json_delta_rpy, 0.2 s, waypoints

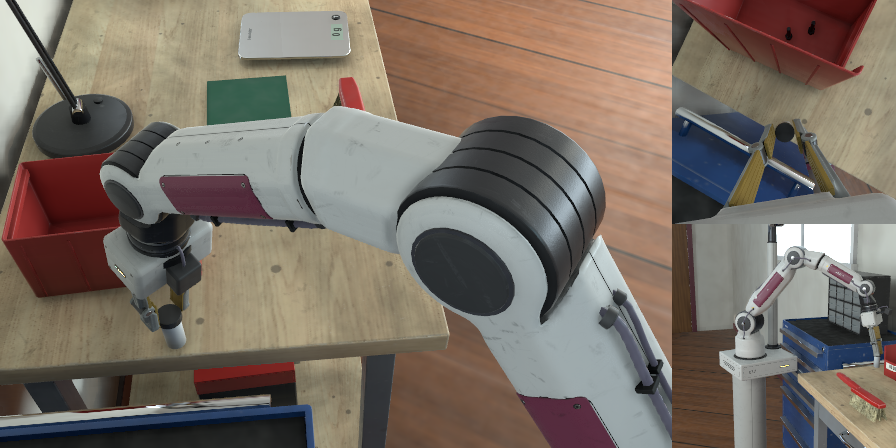R 516 382 73, 22 12 -97, 48 -88 0, 32. Camera -24 323 758, 65 -20 -73, -29 -96 0

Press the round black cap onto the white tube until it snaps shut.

{"arm": {"position": {"x": 0.0, "y": 0.0, "z": -9.0}, "rotation": {"roll": 0.0, "pitch": 0.0, "yaw": -0.1}, "grip": 0.00}}
